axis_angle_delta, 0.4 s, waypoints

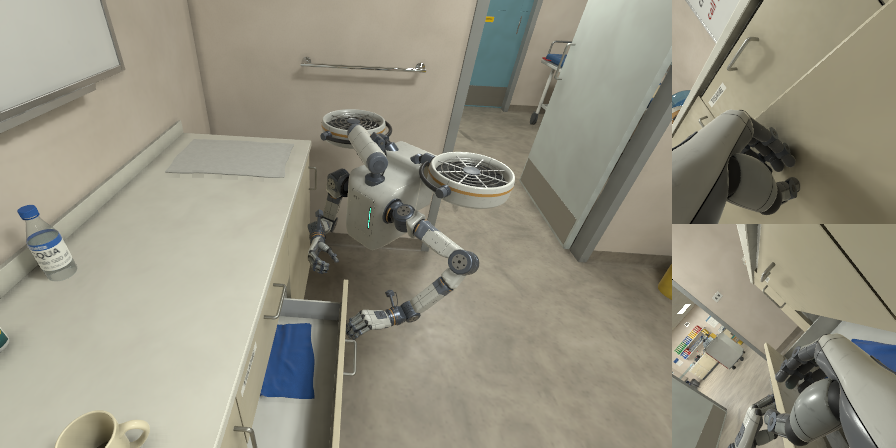R 336 86 686, -5 100 -8, 100 5 3, 31, tips 15 23 124, 21 70 125, 4 70 125, -13 71 121, -28 72 109. L 401 279 535, 68 -31 -66, -61 26 -75, 12, tips 15 -32 124, 21 -58 124, 4 -61 125, -12 -62 121, -28 -63 109. Camera 987 816 1570, -55 -60 -59, -75 66 4

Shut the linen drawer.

right position: 0.0 0.0 -0.1; gripper: 3.2; thumb: 0.0 0.0 0.0; index: 0.0 0.0 0.0; middle: 0.0 0.0 0.0; ring: 0.0 0.0 0.0; little: 0.0 0.0 0.0
left position: 5.3 -5.4 0.1; rotation: -0.31 -0.10 -0.94 2.9; gripper: 1.7; thumb: 0.0 0.0 0.0; index: 0.1 -0.9 0.3; middle: 0.0 0.0 0.1; ring: 0.0 0.0 0.0; little: 0.0 0.0 0.0
